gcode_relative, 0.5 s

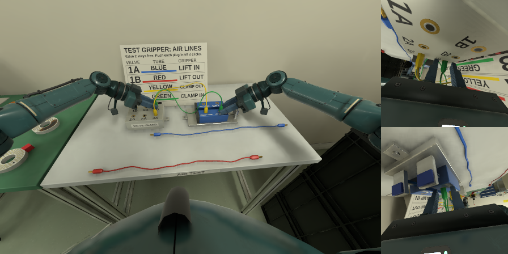R 573 -180 66, 18 75 -64, -97 24 0, 29. L 627 117 66, 23 -74 -63, 96 30 0, 29. Base. Head -4 45. Camera 111 -6 435, 70 -5 -71, -8 -100 0

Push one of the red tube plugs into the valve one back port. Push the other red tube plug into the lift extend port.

T1 G91 G1 X-1.4 Y-8.7 Z9.5
T2 G91 G1 X-2.9 Y7.7 Z9.6
